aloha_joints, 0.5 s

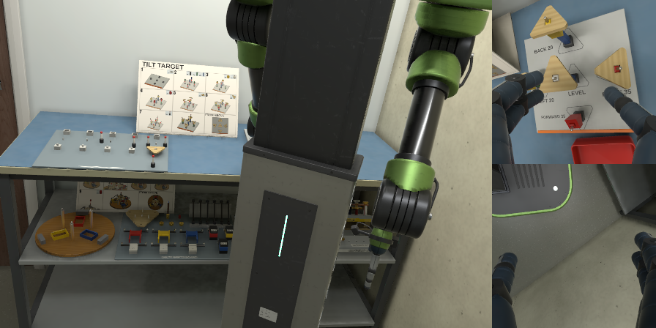R joints 0 -47 123 0 -104 0, 129 -221 758, 21 0 -98, 98 0 21, 126, tips 0 -75 146, 12 74 147, -12 74 147. L joints -6 22 104 15 -101 104, 638 195 1018, 30 39 -87, 23 -91 -33, 67, tips 0 43 145, 12 -42 147, -12 -42 147. Torso joints 653. Base. Camera -975 -148 1509, 86 28 -42, 36 -93 12
[-0.103, 0.390, 1.819, 0.254, -1.768, 1.824, 0.53, 0.000, 0.043, 0.145, 0.012, -0.042, 0.147, -0.012, -0.042, 0.147, -0.002, -0.827, 2.145, 0.000, -1.808, -0.001, 1.00, 0.000, -0.075, 0.146, 0.012, 0.074, 0.147, -0.012, 0.074, 0.147, 0.653, 0.000, 0.000, 0.000]

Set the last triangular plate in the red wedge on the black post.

[0.013, 0.192, 2.052, 0.321, -1.838, 1.327, 0.54, 0.000, 0.043, 0.145, 0.012, -0.042, 0.147, -0.012, -0.042, 0.147, -0.002, -0.827, 2.145, -0.001, -1.809, -0.001, 1.00, 0.000, -0.075, 0.146, 0.012, 0.074, 0.147, -0.012, 0.074, 0.147, 0.653, 0.000, 0.000, 0.000]
